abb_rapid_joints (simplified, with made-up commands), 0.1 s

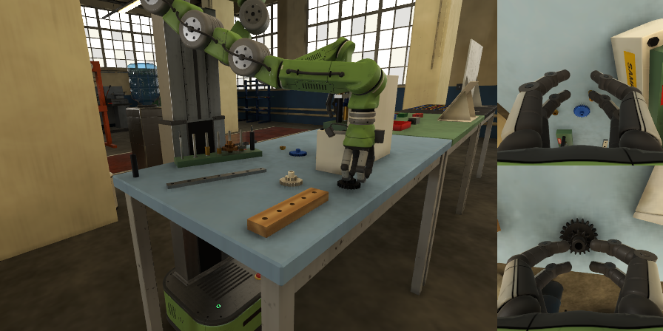R joints -19 48 1 35 149 101 68, 627 -7 880, 0 0 -100, -17 98 0, 26, tips 18 -21 130, 18 21 130, -18 21 130, -18 -21 130. L joints 35 -39 89 60 124 143 -114, 365 397 1005, 0 0 -100, 92 -38 0, 30, tips 18 23 147, 18 -23 147, -18 -23 147, -18 23 147. Torso joints 808. Base. Camera 903 -686 1118, -68 68 -27, 71 70 -3
T_ROB_R: MoveAbsJ [-19.1,48.4,0.9,34.8,148.9,101.1,67.8], v10, fine, tool0;
T_ROB_R: g_MoveTo 26.4;
T_ROB_R: Set_thumb [18.1,-21.4,130.3];
T_ROB_R: Set_index [18.4,21.0,130.3];
T_ROB_R: Set_middle [-18.4,21.4,130.4];
T_ROB_R: Set_ring [-18.4,-20.9,130.4];
T_ROB_L: MoveAbsJ [35.1,-39.0,89.3,60.3,123.5,143.3,-114.2], v10, fine, tool0;
T_ROB_L: g_MoveTo 30.2;
T_ROB_L: Set_thumb [18.5,22.8,146.7];
T_ROB_L: Set_index [18.4,-23.4,147.1];
T_ROB_L: Set_middle [-18.4,-23.3,146.9];
T_ROB_L: Set_ring [-18.4,22.7,146.9];
Set_torso [808.2];
Set_base [0.0,0.0,0.0];

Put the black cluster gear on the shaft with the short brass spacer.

T_ROB_R: MoveAbsJ [-19.0,48.7,0.6,34.5,149.2,100.6,68.0], v20, fine, tool0;
T_ROB_R: g_MoveTo 26.5;
T_ROB_R: Set_index [18.4,21.2,130.3];
T_ROB_R: Set_middle [-18.4,21.2,130.4];
T_ROB_R: Set_ring [-18.4,-20.3,130.5];
T_ROB_L: g_MoveTo 29.8;
T_ROB_L: Set_thumb [18.5,22.2,146.7];
T_ROB_L: Set_index [18.4,-23.5,147.0];
T_ROB_L: Set_middle [-18.4,-23.4,146.9];
T_ROB_L: Set_ring [-18.4,23.1,146.8];
Set_base [0.3,0.0,0.0];
